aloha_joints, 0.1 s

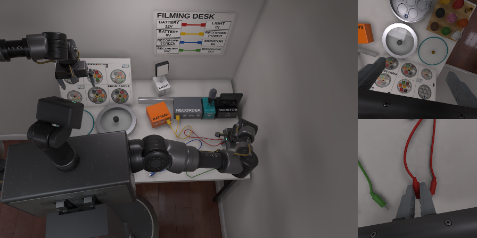R joints -29 68 14 73 -62 -4 153, 274 -689 43, 19 10 -98, 98 -4 18, 11. L joints 131 2 -106 98 -69 39 -173, 457 10 474, 0 0 -100, 0 100 0, 110. Torso joints 940. Base. Camera -264 -221 1381, 47 -16 -87, -18 -98 8
[2.290, 0.028, -1.856, 1.706, -1.202, 0.679, -3.011, 1.00, -0.500, 1.181, 0.243, 1.279, -1.077, -0.068, 2.673, 0.10, 0.940, 0.000, 0.000, 0.000]

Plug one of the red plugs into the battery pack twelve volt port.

[2.289, 0.025, -1.859, 1.700, -1.202, 0.679, -3.015, 1.00, -0.669, 1.172, 0.413, 1.309, -1.024, 0.132, 2.456, 0.00, 0.940, 0.000, 0.000, 0.001]
